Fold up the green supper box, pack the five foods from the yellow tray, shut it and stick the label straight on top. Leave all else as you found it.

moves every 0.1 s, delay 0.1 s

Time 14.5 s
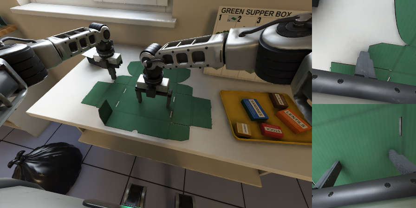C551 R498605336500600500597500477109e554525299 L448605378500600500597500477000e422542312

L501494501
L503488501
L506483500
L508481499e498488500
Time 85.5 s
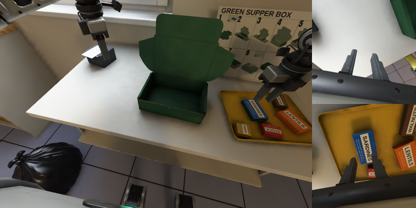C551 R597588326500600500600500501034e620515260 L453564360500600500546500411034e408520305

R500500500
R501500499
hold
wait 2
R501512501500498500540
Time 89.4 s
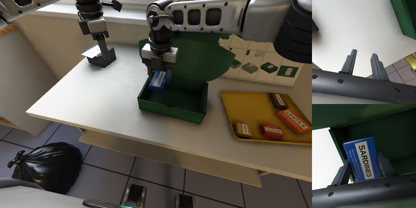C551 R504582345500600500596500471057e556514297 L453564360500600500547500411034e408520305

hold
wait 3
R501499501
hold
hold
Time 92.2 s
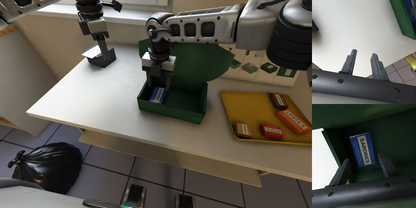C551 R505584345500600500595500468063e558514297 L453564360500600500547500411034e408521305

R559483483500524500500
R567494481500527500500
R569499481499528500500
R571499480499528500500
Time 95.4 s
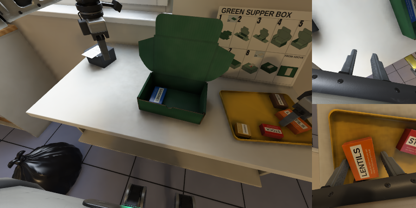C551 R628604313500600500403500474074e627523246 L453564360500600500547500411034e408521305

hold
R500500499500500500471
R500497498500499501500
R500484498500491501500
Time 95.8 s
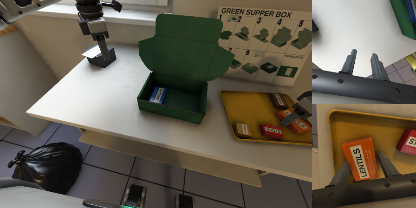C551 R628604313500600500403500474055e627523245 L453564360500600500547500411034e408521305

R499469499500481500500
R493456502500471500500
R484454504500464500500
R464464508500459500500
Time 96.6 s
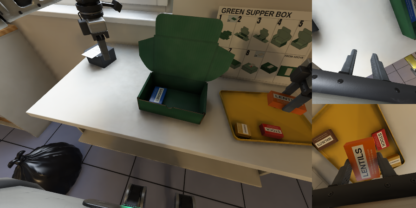C551 R600580319500600500471500404055e624516252 L453564360500600500547500412034e408521305

R434493516500458501500e479487537
R434495517500459501500
R433497520500460501500
R433500522500462500500
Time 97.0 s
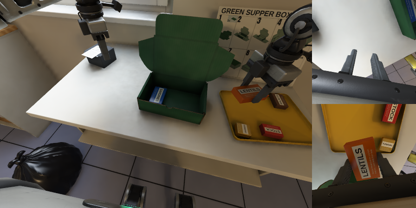C551 R572578327500600500532500405055e613512269 L453564360500600500547500412034e408521305

R433502524500463500500
R435504525500464500500e453502541
R437505526501465501500e450504537
R441505525501467501500e450507531
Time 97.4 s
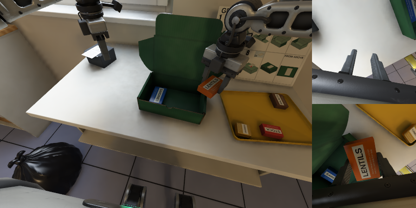C551 R544579337500600499576500435055e594513286 L453564360500600500547500411034e408521305

R447505522501470500500e452509525
R455504518501475500500e457508519
R463503514501480500500
R479502508501489500500
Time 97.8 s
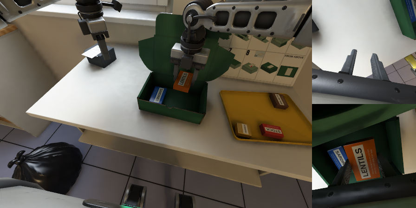C551 R523581344500600500595500468055e575517295 L453564360500600500547500412034e408521305

hold
R501499501500500501500
hold
R501500500500500500500
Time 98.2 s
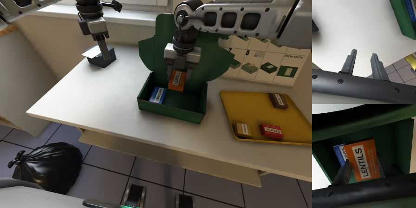C551 R521581345500600500596500471055e573517295 L453564360500600500547500411034e408521305

hold
R500502500
R500517501
R500535502
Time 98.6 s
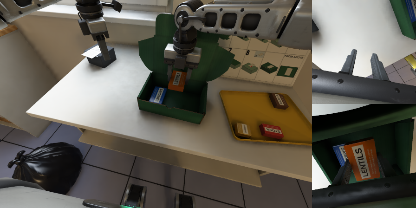C551 R522584345500600500596500471055e573519296 L453564360500600500547500412034e408521305

R501543502
R501540502
R501532501
R500525500
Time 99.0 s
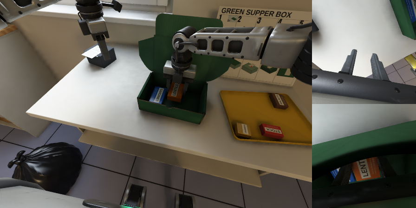C551 R522601346500600500596500471055e571528297 L453564360500600500547500412034e408521305

R500513500
R500504500
hold
R500500499500501500500
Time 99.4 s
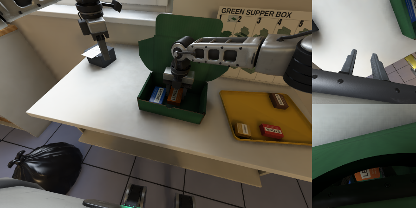C551 R522604346500600500596500471055e571530297 L453564360500600500547500412034e408521305

hold
hold
R500500500500500500514
R500500500500500500507
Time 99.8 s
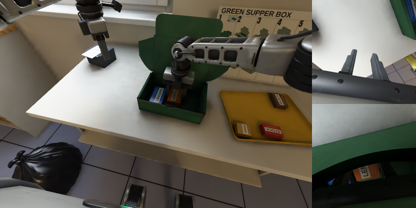C551 R522604346500600500596500471057e571530297 L453564360500600500547500412034e408521305

hold
hold
R500497500
R500484501
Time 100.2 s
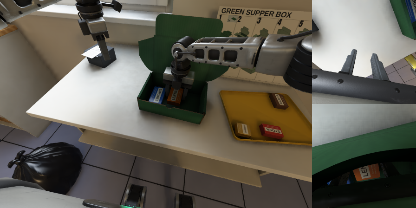C551 R522604346500600500596500471062e571529297 L453564360500600500547500412034e408521305

R501467501
R502451500
R507444497
R528456489500499499500e529472488
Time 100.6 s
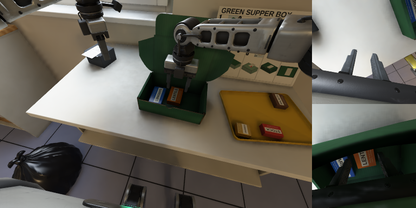C551 R523586346500600501596500471062e574520296 L453564360500600500547500412034e408521305

R551475481e549480479
R565489475499499500500e559488471
R567495472
R567498473499499500500
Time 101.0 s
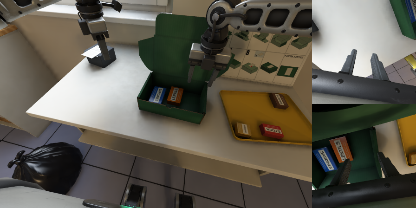C551 R547578336500600501596500472062e597513284 L453564360500600500547500411034e408520305

R568499476500499500500
R570501482501499499500
R571503488502499499500e535504459
R571508498503499498500
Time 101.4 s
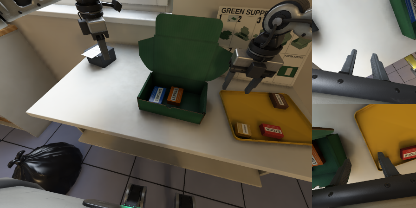C551 R577578329500600503596500473062e615515267 L453564360500600500547500412034e408520305

R570511508505499498500
R570514514506499498500
R570514516507499498500
R566512516507499498500
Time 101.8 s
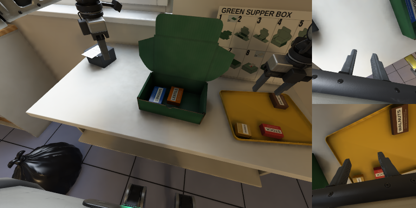C551 R606583333502599511597501475062e622520258 L453564360500600500547500411034e408521305

R560510515507499497500
R550509513506499498500e501505498
R539507511505499498500e499502503
R522504507
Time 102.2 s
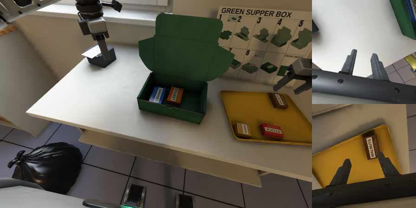C551 R628587339505598519597500477062e623523257 L453564360500600500547500411034e408520305

hold
hold
hold
hold
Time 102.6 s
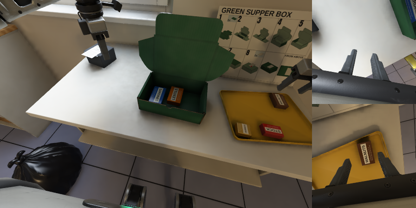C551 R630587339505598520597500477062e623523257 L453564360500600500547500412034e408520305

hold
hold
R499500500
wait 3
R501513497500499500504
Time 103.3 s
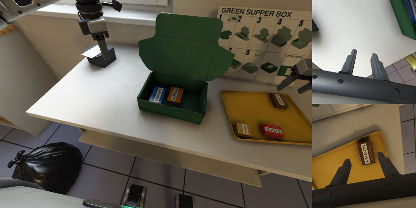C551 R630587339505598520597500477062e623523257 L453564360500600500547500411034e408520305

R502525494
R502531494500499501497
R500529497
R500524498
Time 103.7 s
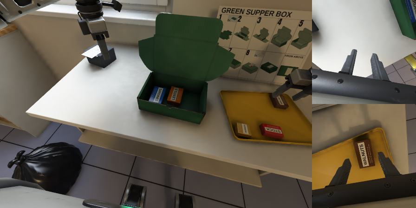C551 R630599337504598520598500478063e623527257 L453564360500600500547500411034e408520305

R500519499
R500511500
hold
hold
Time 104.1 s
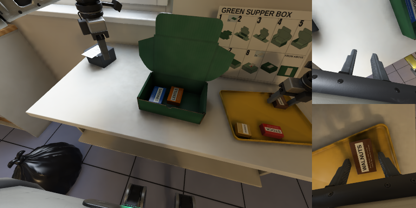C551 R630604337504598520598500478063e623529257 L453564360500600500547500411034e408520305

hold
R500499501500501499468
R501497501
R500485501499500500500
R499471499498500501500
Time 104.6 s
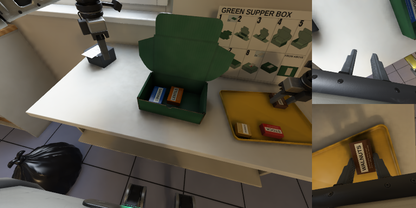C551 R631603337505598520597499477040e623528257 L453564360500600500547500412034e408520305

R491457497497501501500
R479453494495501501500
R460463491494501501500
R443478488494501502500e497485504
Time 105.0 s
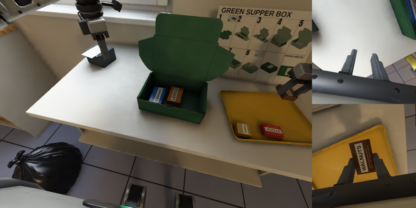C551 R624585336504599515597500476040e623522256 L453564360500600500547500412034e408520305

R433488487494501502500
R431491487494501502500
R431492488495501502500
R432492491496501502500
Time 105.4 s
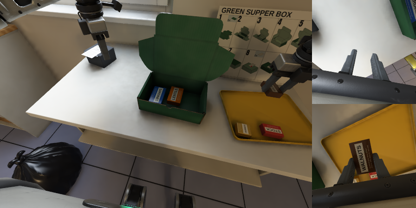C551 R597580330502600507597500475040e620517260 L453564360500600500547500412034e408520305

R433495498498501501500e481490527
R433499506501501500500e474489533
R433503514504501499500
R435505520507501498500
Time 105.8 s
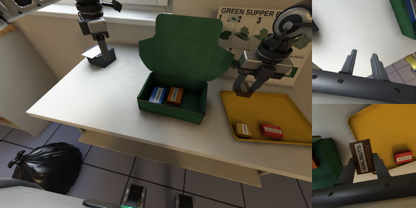C551 R568579330502600506596499473040e610514273 L453564360500600500547500411034e408521305

R440505523508501498500
R448505522508501499500
R457505519507501499500
R467504515506501499500
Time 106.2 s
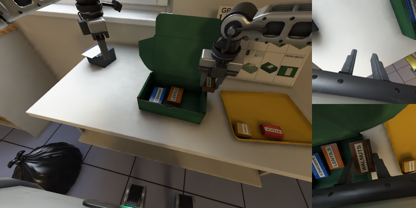C551 R544581339505599516596500471040e594514286 L453564360500600500547500412034e408520305

R481502508
R494501503
hold
R500500500
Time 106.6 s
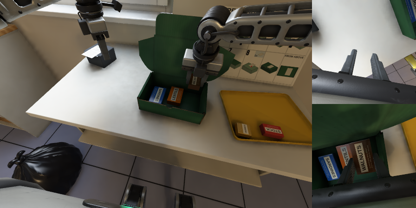C551 R537582343506598520596500471040e590514289 L453564360500600500547500411034e408520305

R500503500
R500518500
R501535500
R501542500e496518505
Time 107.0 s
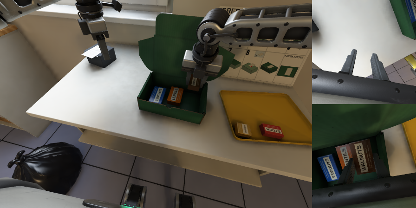C551 R537587343506598520596500471040e590518289 L453564360500600500547500411034e408520305

R500540500501500500500
R500532499
R500524498
R500512499
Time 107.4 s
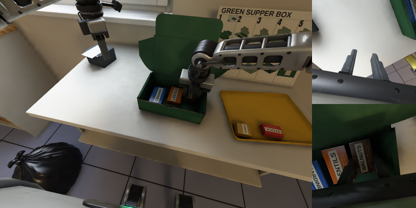C551 R538602342506598520596500471040e589525291 L453564360500600500547500411034e408520305

R500504500
hold
R500501500
R500501500500500500514
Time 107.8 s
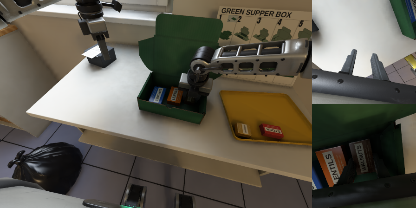C551 R537604342506598520596500471040e588525291 L453564360500600500547500412034e408521305

R500501500500500500507
R500498500
R500485500
R501470499
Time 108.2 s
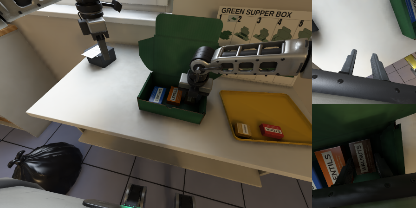C551 R537602342506598520596500471047e589524291 L453564360500600500547500412034e408520305

R501454499
R506446496499502500500
R524456486497511502500
R544473475494521504500
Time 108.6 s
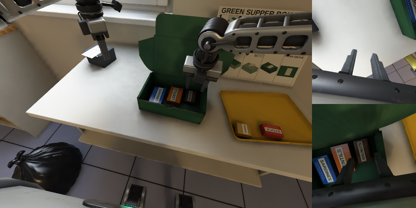C551 R542583339506598518594501465047e595514286 L453564360500600500547500411034e408521305

R556487468492526505500e542491466
R559494466491529506500
R559499465492533506500
R559503465494536505500
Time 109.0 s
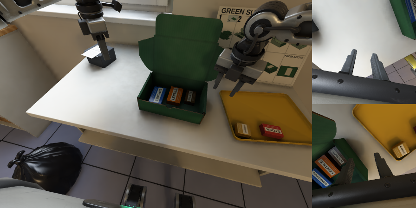C551 R566579326503600505571502429047e613513270 L453564360500600500547500412034e408521305

R557506465496539503500
R555509466497542502500
R551514469498542501500
R546517472499541501500
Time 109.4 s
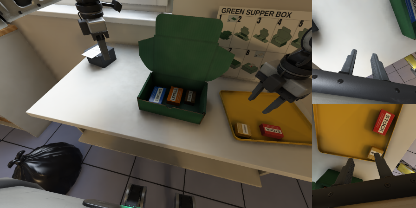C551 R589582312500600501519501402047e625518250 L453564360500600500547500411034e408521305

R538516476499536500500
R530514481500529499500e507505473
R517509490500517499500e504502484
R506503497
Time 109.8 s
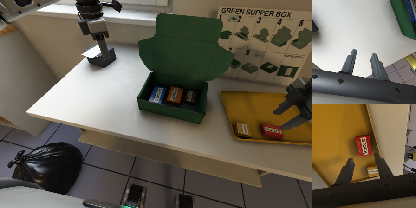C551 R602588304500600501477501403047e629521238 L453564360500600500547500412034e408520305

hold
hold
R502510499500500500515
R504520498
